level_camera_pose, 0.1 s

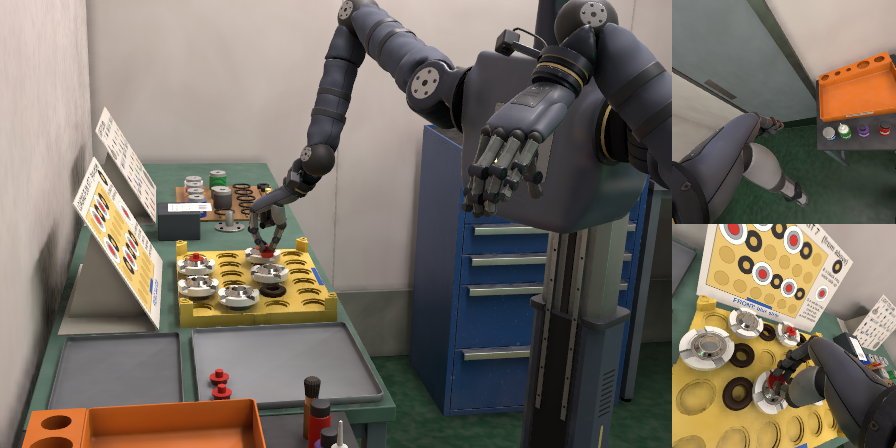R -130 579 1806, 0 100 -1, -96 0 29, 6, tips 15 34 124, 24 55 126, 6 56 125, -10 42 58, -22 41 53. L 209 252 1000, 0 100 0, 76 0 65, 96, tips 15 12 123, 21 -106 124, 4 -106 125, -13 -107 122, -28 -104 102. Base. Camera 1524, 1 28 96, 100 -3 0
R468645701500600499404500529006t500500500i500500500m500500500r500500500l500500500 L552563500500600500576500565096t500500500i500500500m500500500r500500500l500500500 B500500500

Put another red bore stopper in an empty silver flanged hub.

R469647707500600499404500529000t501506498i499496499m500497499r500499501
